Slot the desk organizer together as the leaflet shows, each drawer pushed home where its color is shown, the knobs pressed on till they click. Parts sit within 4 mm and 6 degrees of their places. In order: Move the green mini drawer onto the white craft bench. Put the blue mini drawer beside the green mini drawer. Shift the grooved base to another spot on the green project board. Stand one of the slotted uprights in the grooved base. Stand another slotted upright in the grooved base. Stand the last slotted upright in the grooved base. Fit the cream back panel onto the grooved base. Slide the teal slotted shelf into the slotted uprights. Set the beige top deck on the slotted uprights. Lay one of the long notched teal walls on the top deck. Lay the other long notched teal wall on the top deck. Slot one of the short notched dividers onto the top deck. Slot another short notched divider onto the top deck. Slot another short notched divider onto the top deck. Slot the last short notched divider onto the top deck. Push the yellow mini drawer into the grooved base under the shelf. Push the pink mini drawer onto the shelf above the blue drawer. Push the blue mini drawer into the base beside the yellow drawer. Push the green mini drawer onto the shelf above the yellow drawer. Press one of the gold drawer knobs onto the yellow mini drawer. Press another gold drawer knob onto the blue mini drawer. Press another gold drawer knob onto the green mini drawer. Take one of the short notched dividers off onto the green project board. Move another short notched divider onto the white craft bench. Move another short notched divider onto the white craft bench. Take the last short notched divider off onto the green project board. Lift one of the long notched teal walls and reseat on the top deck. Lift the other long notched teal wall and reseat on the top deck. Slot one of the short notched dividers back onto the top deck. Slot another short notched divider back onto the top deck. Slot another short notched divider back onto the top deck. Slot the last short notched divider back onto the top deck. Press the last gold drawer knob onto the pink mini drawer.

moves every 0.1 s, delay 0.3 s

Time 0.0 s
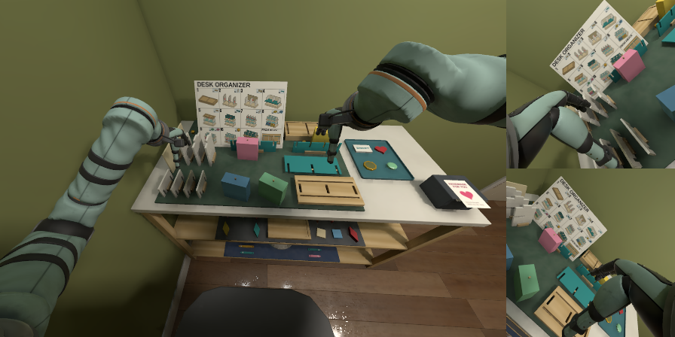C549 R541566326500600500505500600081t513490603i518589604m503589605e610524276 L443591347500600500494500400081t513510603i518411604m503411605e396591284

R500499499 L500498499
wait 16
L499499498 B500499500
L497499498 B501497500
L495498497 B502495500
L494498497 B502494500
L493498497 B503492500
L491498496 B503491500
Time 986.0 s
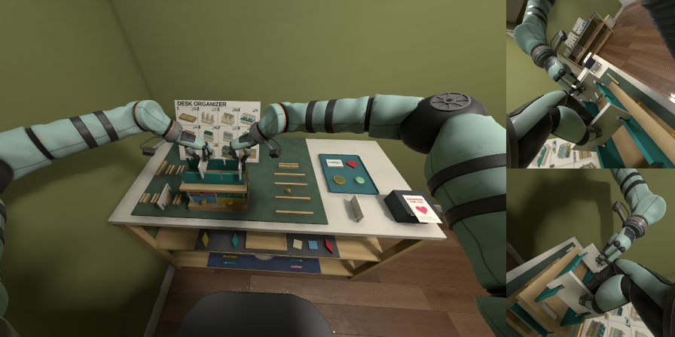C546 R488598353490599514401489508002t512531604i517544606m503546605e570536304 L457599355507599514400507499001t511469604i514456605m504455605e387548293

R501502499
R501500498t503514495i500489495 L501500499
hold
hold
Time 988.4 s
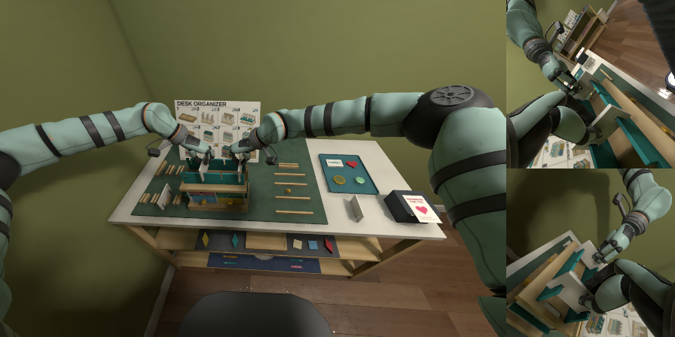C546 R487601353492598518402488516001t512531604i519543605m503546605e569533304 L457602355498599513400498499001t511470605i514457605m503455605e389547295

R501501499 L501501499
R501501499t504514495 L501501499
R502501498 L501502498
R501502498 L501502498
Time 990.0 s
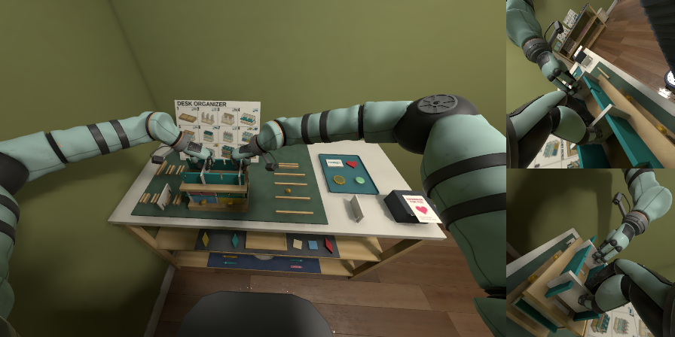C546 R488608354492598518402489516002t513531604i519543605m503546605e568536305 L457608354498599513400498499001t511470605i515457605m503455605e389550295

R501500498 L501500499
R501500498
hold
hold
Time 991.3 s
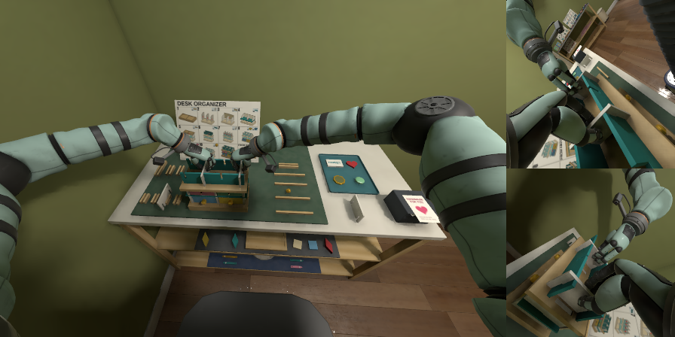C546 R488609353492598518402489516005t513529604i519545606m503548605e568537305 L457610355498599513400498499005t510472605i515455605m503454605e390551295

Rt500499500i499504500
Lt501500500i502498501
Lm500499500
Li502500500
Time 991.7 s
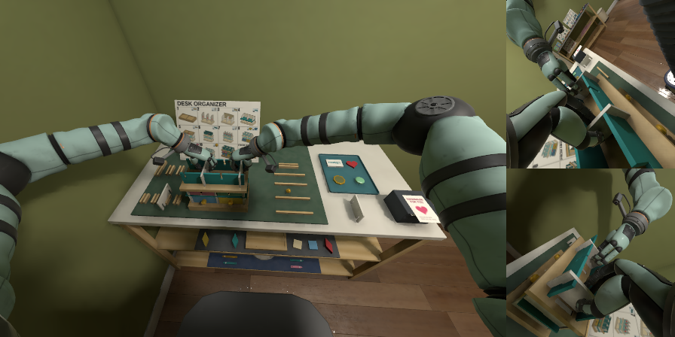C546 R488609353492598518402489516019t513523604i518554606m503555605e568537305 L457610355498599513400498499019t511478605i515446605m503446605e390551295

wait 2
R501496498 L501496498
R501493498 L501494498
R500490498 L501490498
R501487498 L501486498
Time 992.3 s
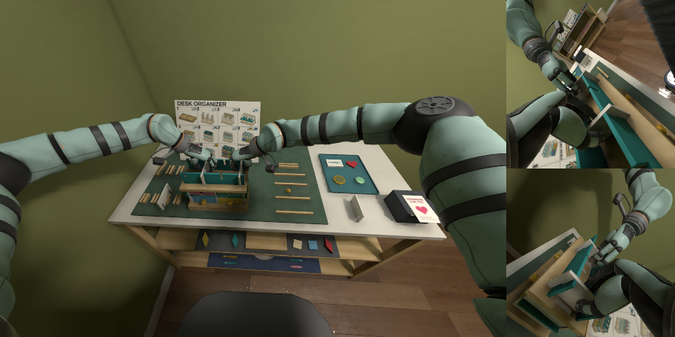C546 R488609353492598518402489516020t513523604i518556606m503556605e568537305 L457609355498599513400498499020t512478605i518445605m503444605e390551295

R505484498 L497484499
R511484497 L492482499
R521486496 L485484499500501500500
R529489496500500499500 L478487499
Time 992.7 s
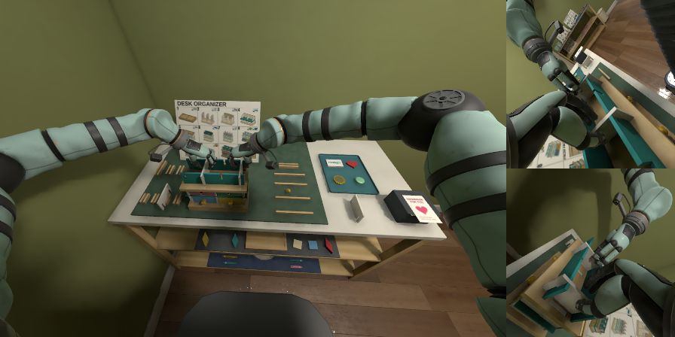C546 R488604353492598518402489516020t513523604i518556606m503556605e568534304 L457605354498599513400498499020t512478605i518445605m503444605e389549295

R537492496500499498500 L469491498
R544495495 L462495498501501500500
R548498494500499499500 L460497499
R549500494500499498500 L461498498501501500500
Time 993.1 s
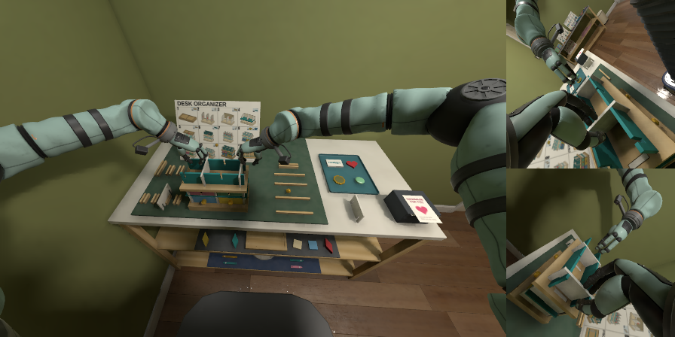C546 R498599352493598518402490516020t513523604i518556606m503556605e576530302 L448599355498599513400498500020t512478605i518445605m503444605e386546292

R550503494 L466499498
R550506494499499498500 L471502499500501500500
R548509494 L477507499500502501500
R547512494 L483510499
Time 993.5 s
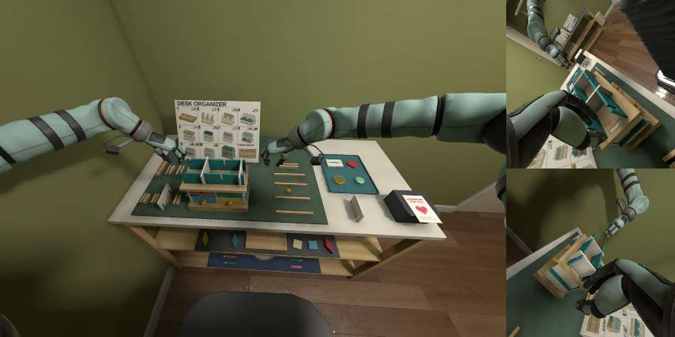C546 R516599350495598519402492515020t513523604i518556606m503556605e591530295 L433599355499599515400499501020t512478605i518445605m503444605e380545285

R547514493500500498500 L487513499501501500500
R547515492 L490514498
R548515492 L490514496
R548515492499499499500 L490514496
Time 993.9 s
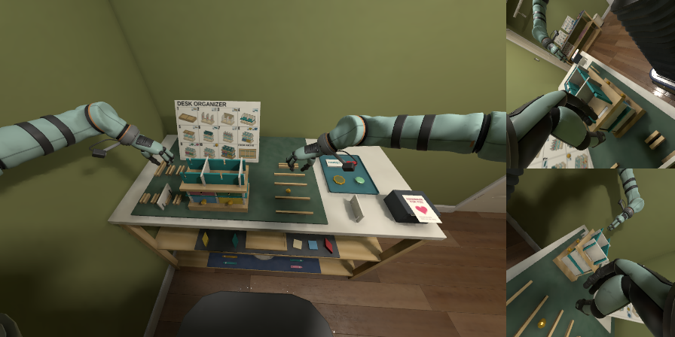C546 R539604347496598518401494514020t513523604i518556606m503556605e605534287 L421603355499599515400499504020t512478605i518445605m503444605e378546283

R546516493499499498500 L489514497500501500500
R545516494 L489514498
R544517493500500499500 L489516498501501500500
R544517493500500499500 L489516497
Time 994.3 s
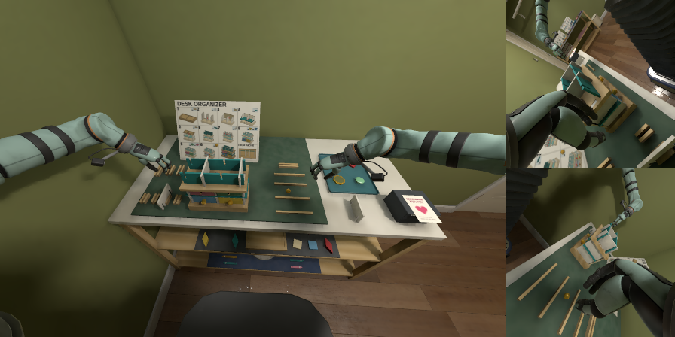C546 R560611344498598518401495513020t513523604i518556606m503556605e615539277 L416610354500599516400499504020t512478605i518445605m503444605e377549282

R545518492500500498500 L489515497
R544518491 L490515497501501500500
R542518492500499499500 L491515497
R539518493500499499500 L492515497
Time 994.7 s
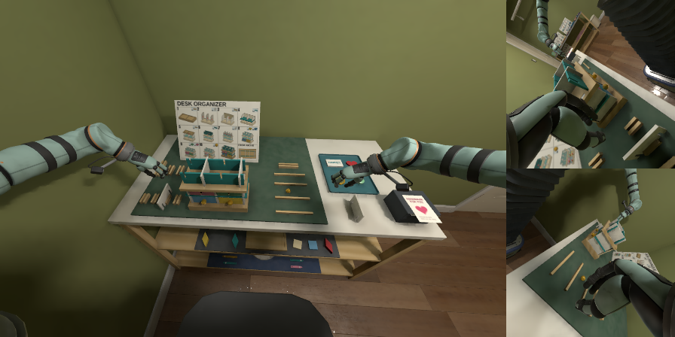C546 R580619341499598518401497513020t513523604i518556606m503556605e620544270 L411617354501599517400500506020t512478605i518445605m503444605e377553282

R533519496500500498500 L493516498
R525519497 L494517498
R516519497 L496519498500501500500
R509518498 L498519499
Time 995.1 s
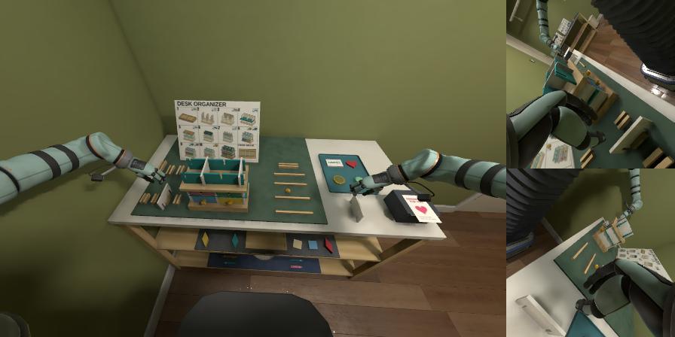C546 R596627338500598518401498512020t513523604i518556606m503556605e623549266 L407624353501599517400500507020t512478605i518445605m503444605e377557282

R503515499 L499516499
R501512499 L499512499
R499509499 L500508499
R500505499 L500505499
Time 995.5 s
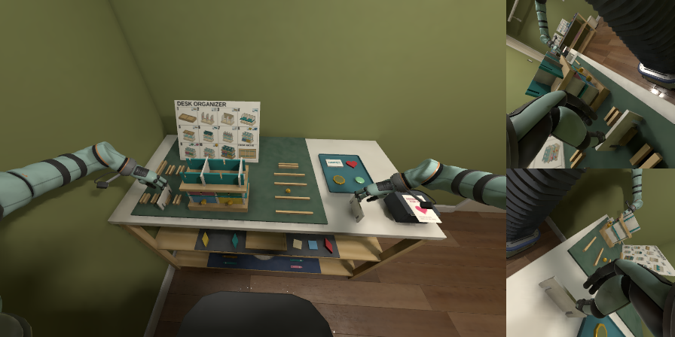C546 R604637337501598517401499512020t513523604i518556606m503556605e622555267 L406633353501599517400500508020t512478605i518445605m503444605e378562283

L500502499
hold
hold
hold
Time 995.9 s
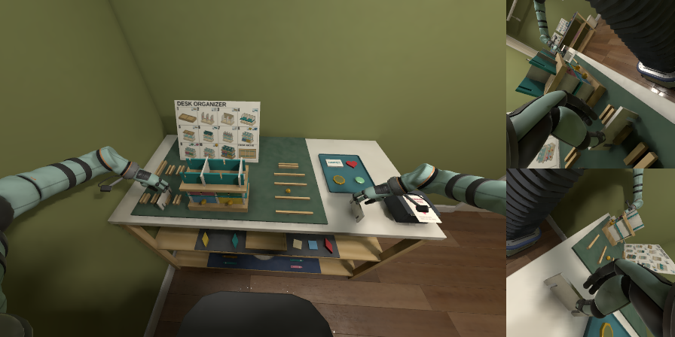C546 R604641337501598518401499512020t513523604i518556606m503556605e621558268 L405637353501599517400500508020t512478605i518445605m503444605e380564284

hold
R499498499
R498498499
L499498499
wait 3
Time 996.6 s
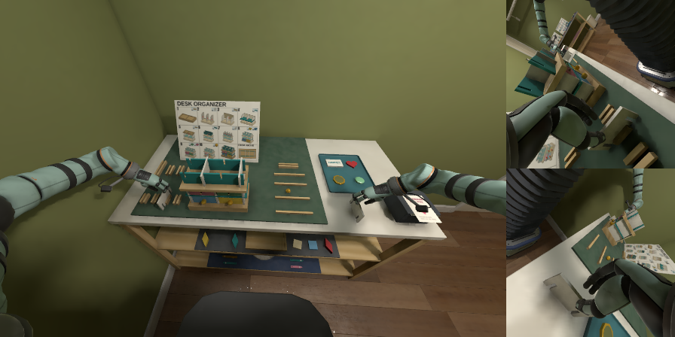C546 R604641337502598518401499513020t513523604i518556606m503556605e621558268 L405637353501599517400500507020t512478605i518445605m503444605e380565284

R500503499 L501505499
R499508499 L501511499
R499510499 L501512499
R500510499 L500511499
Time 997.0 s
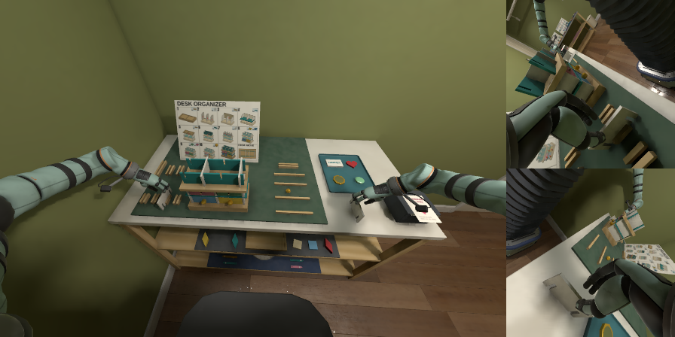C546 R604641337502598518401499512020t513523604i518556606m503556605e621558268 L405637353501599517400500507020t512478605i518445605m503444605e380565284

R500509498 L501510499
R500507498 L500508498
R500503498 L500504498
hold
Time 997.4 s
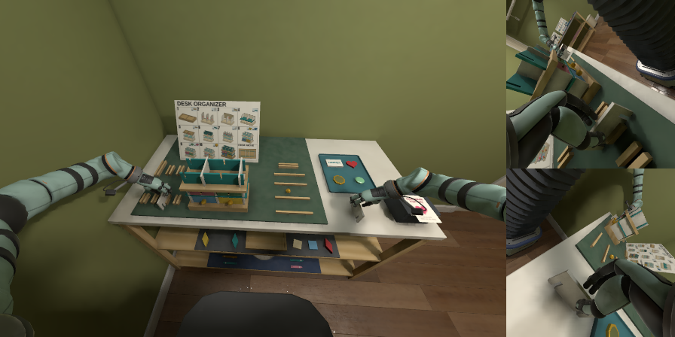C546 R603646337501598518401499512020t513523604i518556606m503556605e620561269 L406644353501599517400500508020t512478605i518445605m503444605e381568285

hold
Rt500503500i500496500m500497500 Lt500497500i500502500m500502500
Rt500506500i500494500m500495500 Lt500494500i500504500m500504500
Ri500494500m500495500 Li500504500m500504500
Rt500505500i500493500m500495500 Lt500495500i500504500m500504500
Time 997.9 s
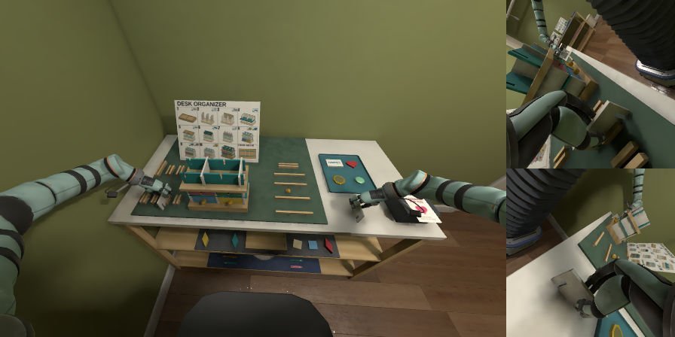C546 R603648336501598518401499512020t513523604i518556606m503556605e620562270 L406646353501599517400500507020t512478605i518445605m503444605e382570285

Rt500505500i500493500m500495500 Lt500495500i500504500m500505500
Rt500504500i500493500m500495500 Lt500495500i500504500
Ri500496499m500494500 Lt500495500i500505500m500505500
Rt500502500m500496500 Lt500495500i500505500m500505500
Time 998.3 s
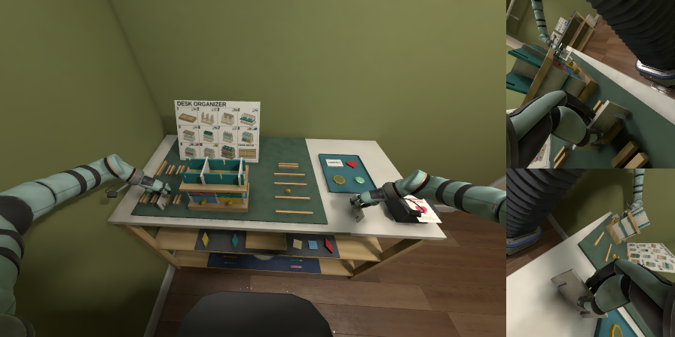C546 R603648337502598518401499512009t513529605i518549606m503550605e620562270 L406646353501599517400500507011t512472605i518449605m503449605e382570285

Rt500508497i499494498m500499499 Lt500498499i500501500m500501500
Rt501515494i499492497m501499498 Lt501492497i499503498m500501499
Rt502520492i499491496m501498497 Lt502486495i499506497m500502498
Rt503518493m501496497 L500499499t502484493i499509496m501504497
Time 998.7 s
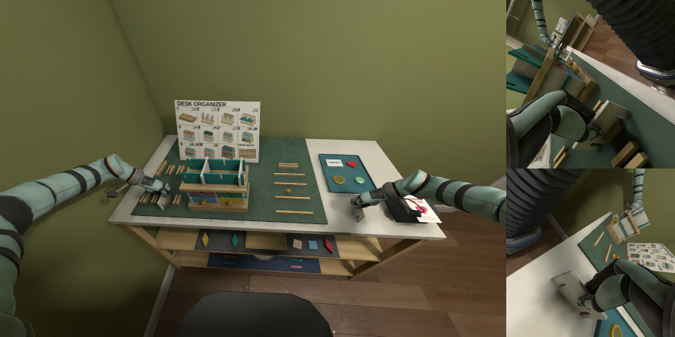C546 R603647337502598518401499512003t513529606i518544606m503545606e620562270 L406645353501599517400500507003t512469605i518453606m503453606e382570285

Rt503517494 Lt502485494m501505497
Rt504517494m500495498 Li499510496m501506497
Lm500506498
hold
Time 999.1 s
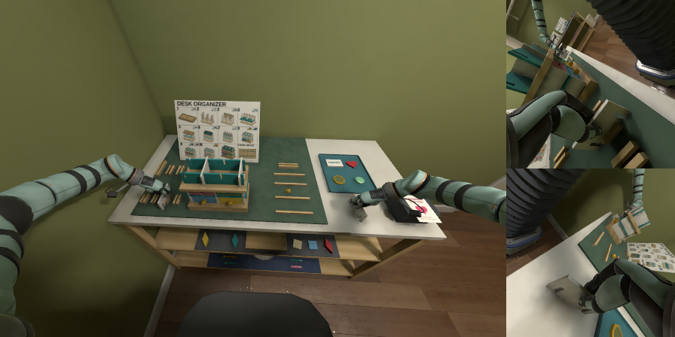C546 R603648337502598518401499512002t511530605i518542605m504546605e620562270 L405646353501599517400500507002t513467604i518453605m503452605e382570285

hold
R500497499 L500496499
R499494499 L500494499
R499490499 L501490499
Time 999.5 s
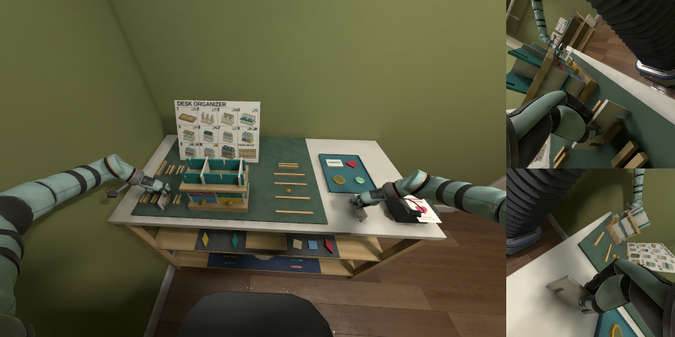C546 R603648336502598518401499512002t511530605i518542605m504546605e620562270 L405646353501599517400500507001t513467604i517453605m504453605e382570285

R499486500 L501486499
R496481500 L501481499
R491477501t505518494i499493497e502483501 L502477499
R485472501 L502473499e494483498
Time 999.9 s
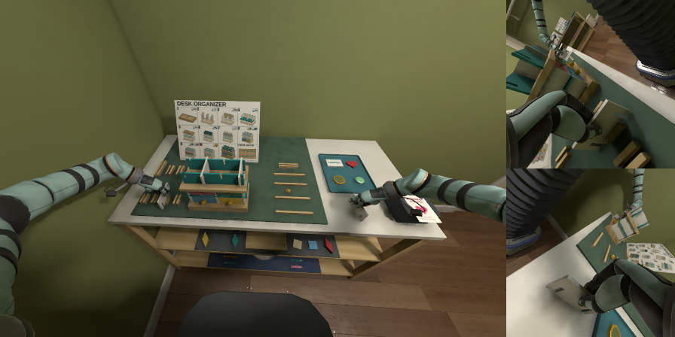C546 R603646336502598518401499513002t511530605i518542605m504546605e620561269 L406644353501599517400500508001t512467604i517453605m503453605e382568285

R480468502 L503470499e496481498
R476465503 L504467499
R474465502 L504466499
R474465502 L504467499
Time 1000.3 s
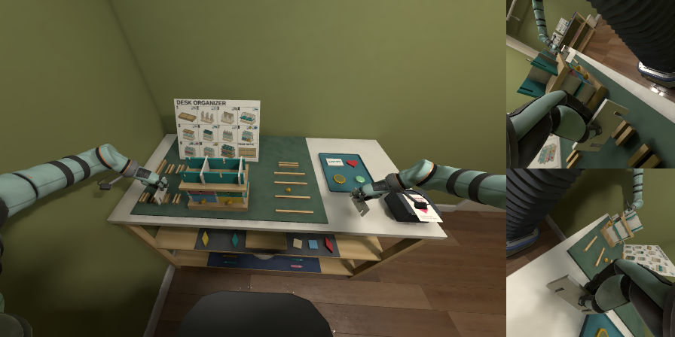C546 R599635337502598518401500513002t512530605i518542605m504546605e622552268 L406633353501599517400499507001t513467604i517453605m503453605e378561283

R474464504 L505466501
R472466504 L506468501
R470468504 L506472500t501486495
R467473504500501501500t506518493m500496498 L506476499500500499500
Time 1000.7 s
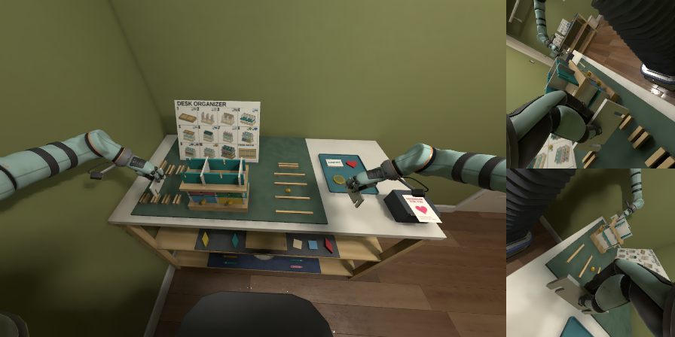C546 R589621339502598518401500513002t512530605i518542605m504546605e622544268 L408620354501598517400500507001t513467604i517453605m503453605e377554282

R463478504500502501500 L507478499
R461482504500503501500 L508481500500500499500
R459484504500503501500 L509484500500500499500
R458485504500503501500 L509486500500500499500
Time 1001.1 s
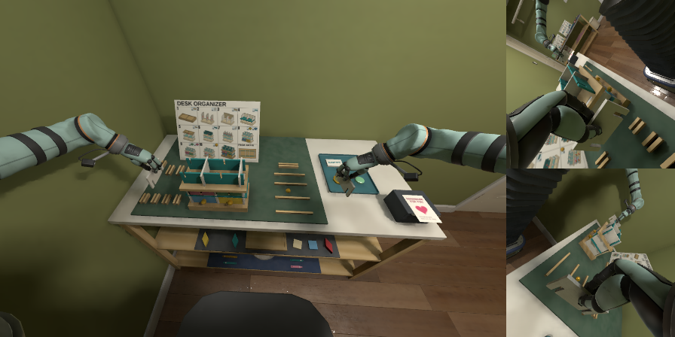C546 R575608342502598518401499513002t512530605i518542605m504546605e620537270 L411608354501598517400500507001t512467604i517453605m503453605e376549281

R458485504500503501500 L509485500500500498500
R459485504500503501500 L509485500
R460484503500503501500 L509485499500500499500
R461484503501504501500 L509485499500500499500
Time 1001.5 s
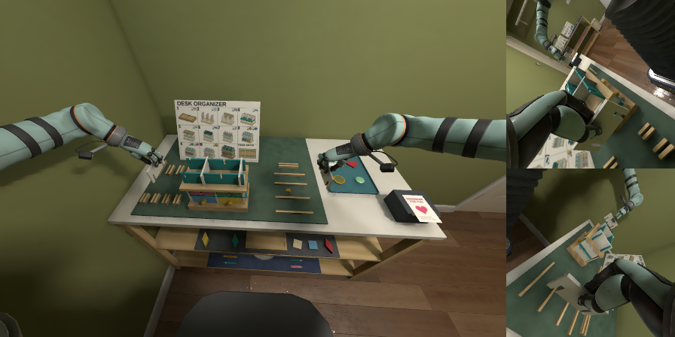C546 R557601344502598517402499518002t513530605i518542605m504546605e614533276 L414601354502598517400501507001t512467604i517453605m503453605e376546281

R460484503501504501500 L509485499
R460485503500503501500 L510486499500500499500
R460487504500503501500 L510486499
R458489503 L511488500500500499500
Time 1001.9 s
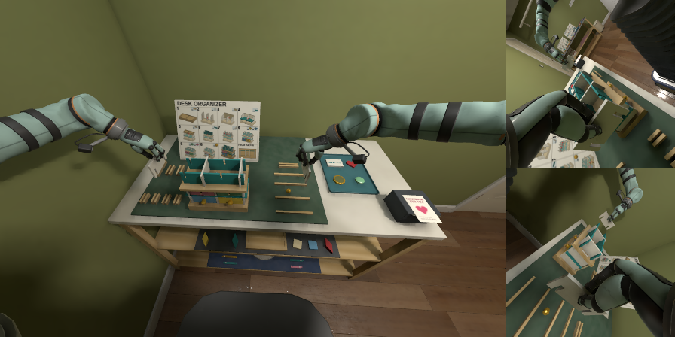C546 R539595347502599517403498523002t513530605i518542605m504546605e606528284 L418595354504598517400503507001t512467604i517453605m503453605e377544281

R457491502501501501500 L511491501
R458493502501501501500 L512493501
R458495502 L514495501
R458496501 L514497501
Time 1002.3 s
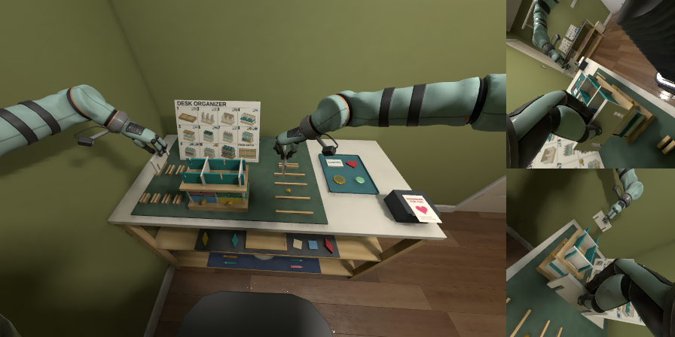C546 R521590349502599517404497527002t513530605i518542605m504546605e594522291 L423590355505598517400504507001t512467604i517453605m503453605e377542282

R458497501 L514497500
R458498502 L515497500
R459498503 L515497501
R461499503 L515498501t500486495m500506497
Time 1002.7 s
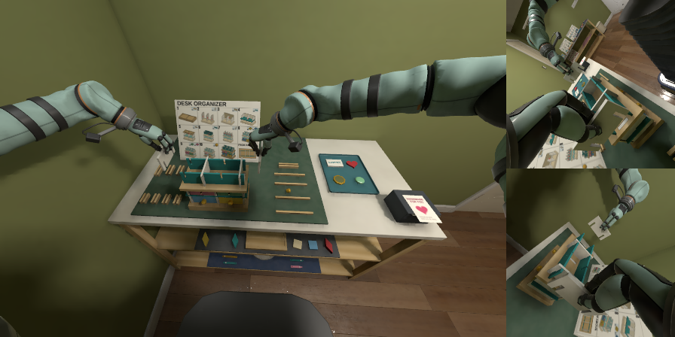C546 R502588351502599517404497528002t513530605i518543606m504546605e578519297 L428588356506598517400505507001t512467604i517453605m503453605e379542284

R464500503 L515500500
R471503501 L513503499
R479505500 L511504499
R486507500 L509506499
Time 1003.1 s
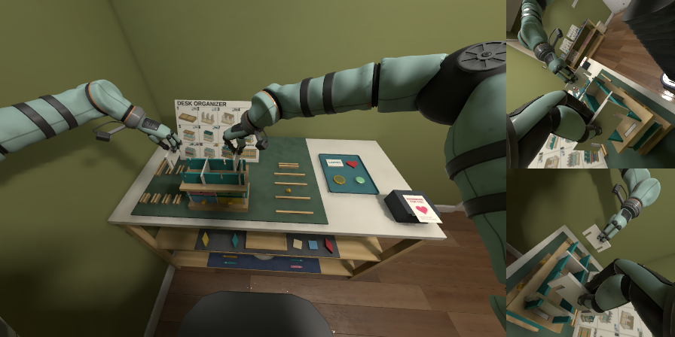C546 R483588353502599517404497528002t513530605i518543606m504546605e562521302 L434588356506598517400505507001t512467604i517453605m503453605e381542286

R492507499 L507507499
R496505499 L505505498
R498503499 L504502498
hold
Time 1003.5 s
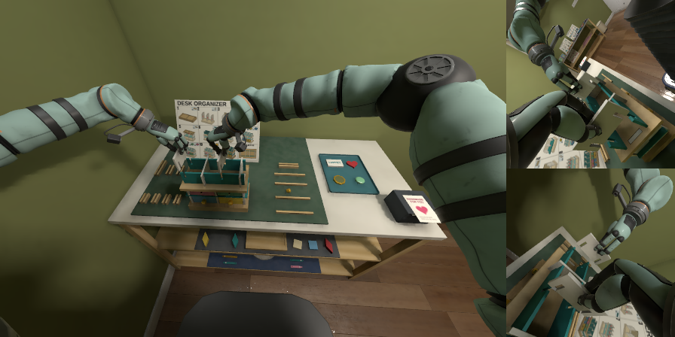C546 R473591354502599517404497528002t514530605i518543606m504545605e552524303 L439591357506598517400505507001t512467605i517453605m503453605e383544288

hold
hold
Rt503519493i499493497m500497499
hold
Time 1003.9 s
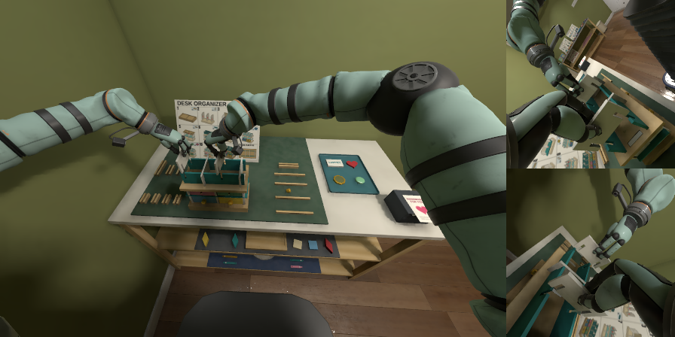C546 R471593354501598517404496528002t514530605i518543606m504545605e550526303 L440593356506598517400505507001t512467605i517453605m503453605e383545288

R503498498
L502498499
hold
hold
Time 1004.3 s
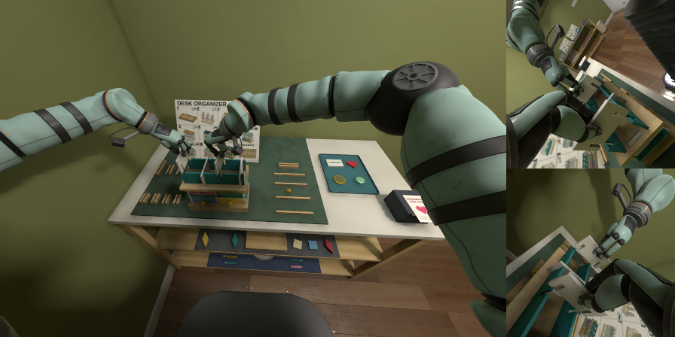C546 R471593354501598517404496528002t513531605i518543606m504546605e550526303 L440593356506598517400505507001t512467605i517453605m503453605e383545288

hold
R501499498 L501499498
R501499498500498499500
R501499498499496499500 L500500498
R501500498499496500500 L500500498501501500500
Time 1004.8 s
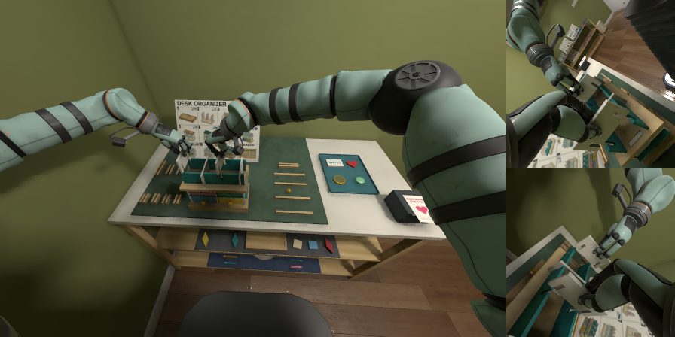C546 R471593354501598517404496528002t513531605i518543606m504546605e551525303 L440593356506598517400505507001t512467605i517453605m503453605e383545288

R501500498500497500500 L501500498
R501499498500497499500
R501499498499496499500 L501499498500501499500
R501500499499496500500 L501499498
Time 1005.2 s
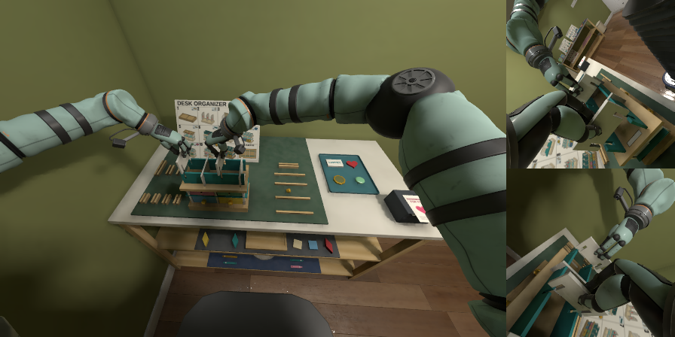C546 R471593354501599517403497523002t513531605i518543606m504546605e551527304 L440594356506598517400505508001t512467605i517453605m503453605e382545288

R501500499500497500500 L501500498
R502500498 L501501498
R502500498
R501500499 L501500499
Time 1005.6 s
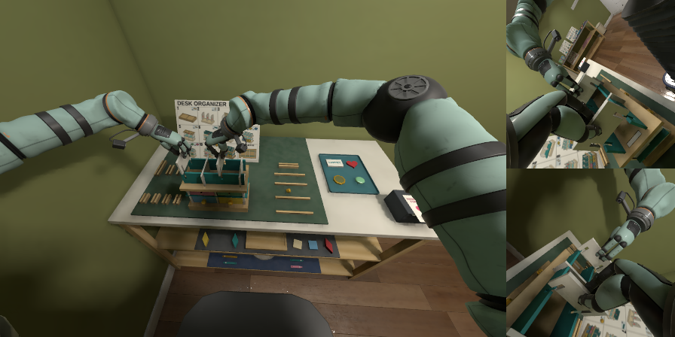C546 R471594354501599516402499518002t513531605i518543606m504546605e551530304 L440594356507598517401506509001t512467605i517453605m503453605e382545288

R501500499 L501501499
R501500499 L501501499
R501501498 L502500499
L501500498
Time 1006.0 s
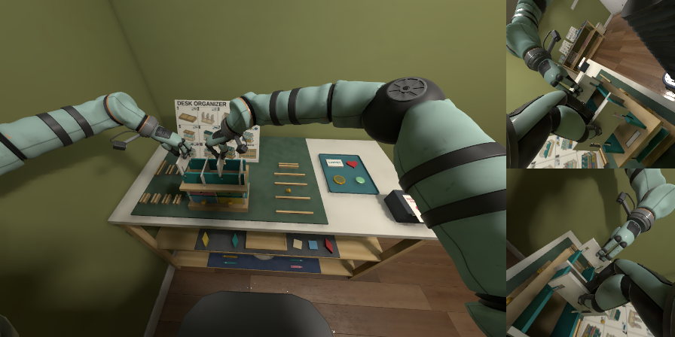C546 R471594354502599516402499517002t513531605i518543606m504546605e551530305 L440595356507598517401506509001t512467605i517453605m503453605e382546288

R502501498 L501501498
R502503498 L501503499
R502504498 L501504499
R502504499 L501504499
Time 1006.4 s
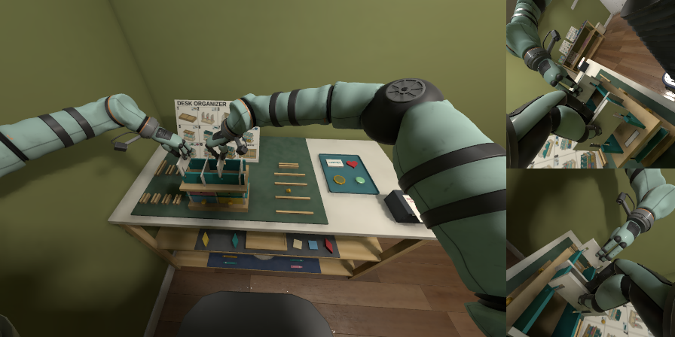C546 R471595354501599516402499517002t513531605i518543606m504546605e551531305 L440596356507598517401506509001t512467605i517453605m503453605e382546288

R501504499 L501503498
R501504499 L501503498
R501504499 L501504498
R501503498 L502504499
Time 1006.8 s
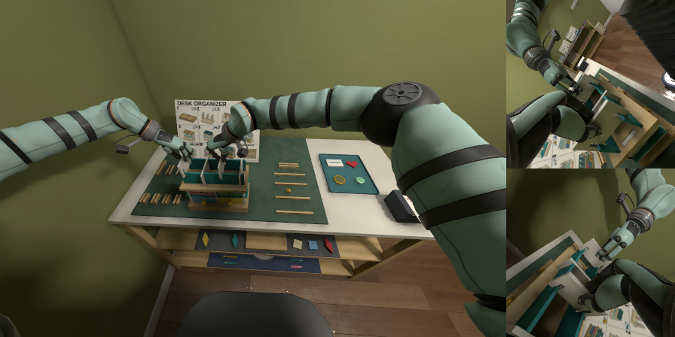C546 R472598354501599516402499517002t513531605i518543606m504546605e551532305 L440599356507598517401506509001t512467605i517453605m503453605e382547288

R501503498 L502503499
L501501499
hold
hold
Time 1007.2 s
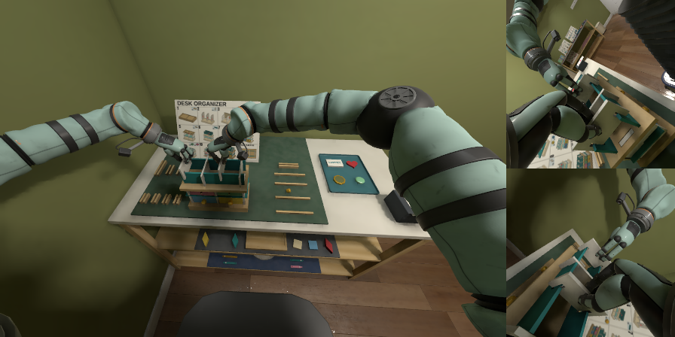C546 R472600354502599516401499517002t513531605i518543606m504546605e551533305 L440601356507598517401506509001t512467605i517453605m503453605e382549288

L501498498
R502499499
L501499498500500501500
R501499499 L502499499
R501500499500499500500 L502499499
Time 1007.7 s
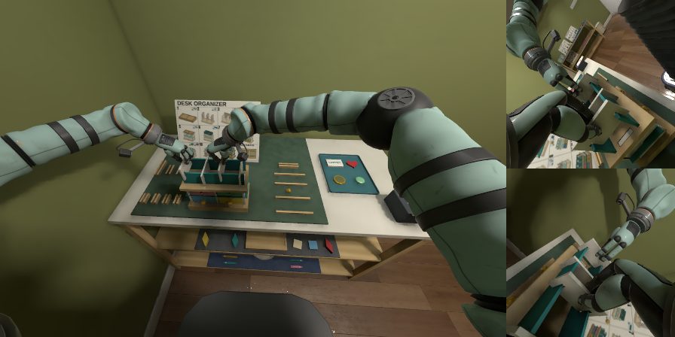C546 R472601354502599516402499517001t513531605i518544606m504546605e551534305 L440601356507598517401506509001t512467605i517453605m503453605e382549288

hold
R501501498 L501500498
R501501498 L501501498
R501501498 L501501499
